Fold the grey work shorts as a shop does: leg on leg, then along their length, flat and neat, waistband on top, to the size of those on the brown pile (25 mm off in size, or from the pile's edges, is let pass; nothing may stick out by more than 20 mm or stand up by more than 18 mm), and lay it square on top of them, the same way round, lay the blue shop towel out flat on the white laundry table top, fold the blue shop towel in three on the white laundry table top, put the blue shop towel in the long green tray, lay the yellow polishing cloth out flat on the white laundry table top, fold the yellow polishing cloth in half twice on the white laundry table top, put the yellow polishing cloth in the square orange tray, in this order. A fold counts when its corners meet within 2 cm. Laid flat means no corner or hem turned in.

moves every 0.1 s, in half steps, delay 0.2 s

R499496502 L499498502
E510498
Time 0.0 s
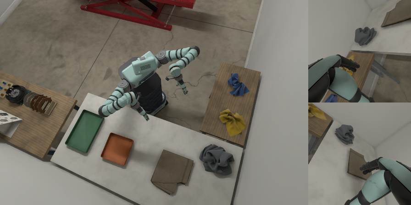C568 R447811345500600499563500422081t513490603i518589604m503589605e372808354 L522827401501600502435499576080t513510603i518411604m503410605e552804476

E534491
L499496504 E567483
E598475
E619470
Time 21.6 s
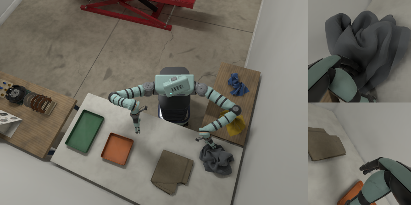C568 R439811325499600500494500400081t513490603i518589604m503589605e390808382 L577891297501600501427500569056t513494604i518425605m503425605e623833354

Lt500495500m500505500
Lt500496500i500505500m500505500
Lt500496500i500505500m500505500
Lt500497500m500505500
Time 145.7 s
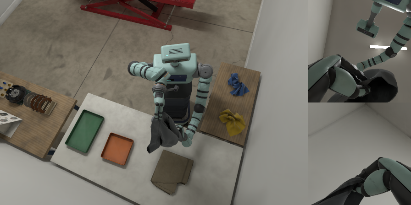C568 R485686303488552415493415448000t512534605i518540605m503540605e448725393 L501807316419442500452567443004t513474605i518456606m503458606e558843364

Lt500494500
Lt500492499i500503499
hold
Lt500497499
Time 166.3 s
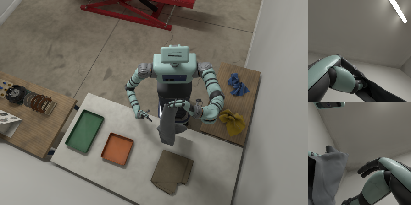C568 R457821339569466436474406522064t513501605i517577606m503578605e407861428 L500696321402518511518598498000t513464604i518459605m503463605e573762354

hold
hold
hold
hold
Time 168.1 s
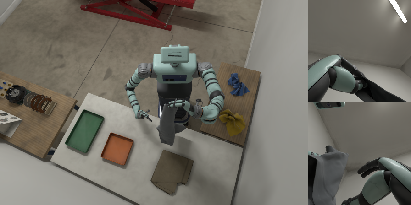C568 R457821339569466436474406522064t513501605i517577606m503578605e407861428 L500696321402518511518598498000t513464604i518459605m503463605e573762354

hold
hold
hold
hold
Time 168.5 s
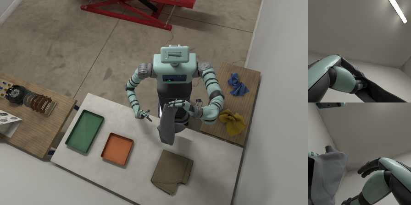C568 R457821339569466436474406522064t513501605i517577606m503578605e407861428 L500696321402518511518598498000t513464604i518459605m503463605e573762354

hold
hold
hold
hold
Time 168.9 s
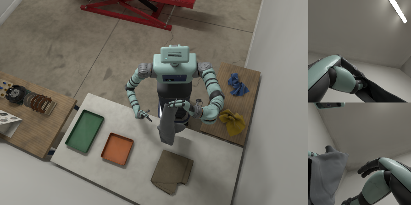C568 R457821339569466436474406522064t513501605i517577606m503578605e407861428 L500696321402518511518598498000t513464604i518459605m503463605e573762354

hold
hold
hold
hold
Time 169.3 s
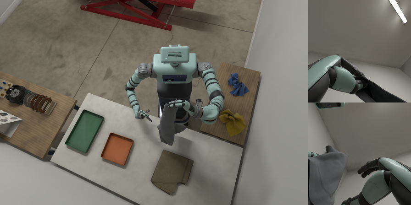C568 R457821339569466436474406522064t513501605i517577606m503578605e407861428 L500696321402518511518598498000t513464604i518459605m503463605e573762354

hold
hold
hold
hold
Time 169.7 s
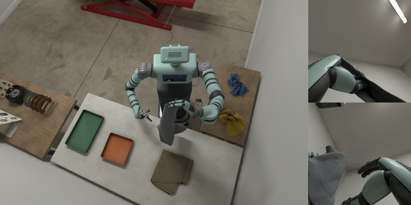C568 R457821339569466436474406522064t513501605i517577606m503578605e407861428 L500696321402518511518598498000t513464604i518459605m503463605e573762354

hold
hold
hold
hold
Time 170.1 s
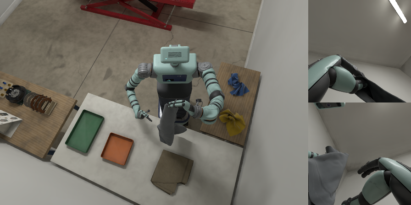C568 R457821339569466436474406522064t513501605i517577606m503578605e407861428 L500696321402518511518598498000t513464604i518459605m503463605e573762354

hold
hold
hold
hold
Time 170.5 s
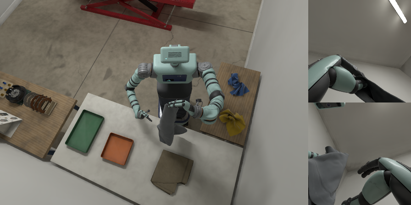C568 R457821339569466436474406522064t513501605i517577606m503578605e407861428 L500696321402518511518598498000t513464604i518459605m503463605e573762354

hold
hold
hold
hold
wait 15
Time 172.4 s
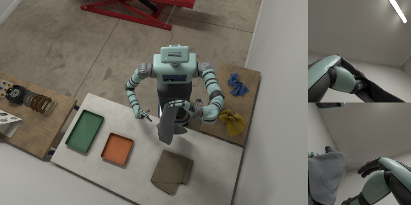C568 R457821339569466436474406522064t513501605i517577606m503578605e407861428 L500696321402518511518598498000t513464604i518459605m503463605e573762354

hold
hold
hold
hold
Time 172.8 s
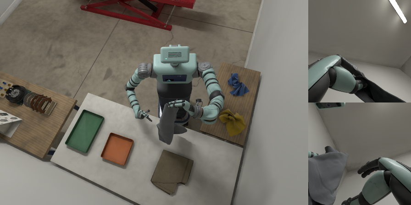C568 R457821339569466436474406522064t513501605i517577606m503578605e407861428 L500696321402518511518598498000t513464604i518459605m503463605e573762354

hold
hold
hold
hold
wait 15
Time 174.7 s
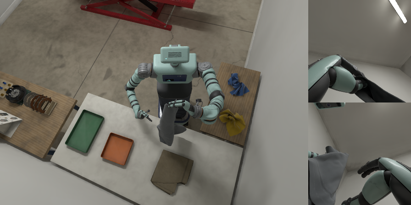C568 R457821339569466436474406522064t513501605i517577606m503578605e407861428 L500696321402518511518598498000t513464604i518459605m503463605e573762354

hold
hold
hold
hold
